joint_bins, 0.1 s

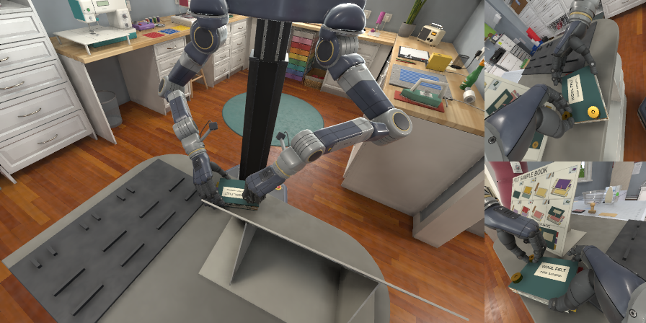R joints 96 36 -121 106 54 -31 26, 426 -84 31, 4 70 -72, 100 3 8, 94, tips 18 -3 124, 21 114 119, 1 98 127, -13 115 117, -28 112 97. L joints 39 60 -94 94 68 -53 -15, 452 22 41, 0 1 -100, -37 93 1, 8, tips 18 -35 124, 23 -57 124, 7 -58 125, -9 -40 58, -21 -40 53. Torso joints 522. Base. Camera 883 -4 597, -73 -5 -69, -14 99 7

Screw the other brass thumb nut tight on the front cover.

128 128 128 128 128 128 128 208 128 128 128 128 128 128 128 128 128 128 128 128 128 128 128 119 131 135 112 154 113 81 0 128 128 128 128 128 128 128 128 128 128 128 128 128 128 128 128 128 128 128
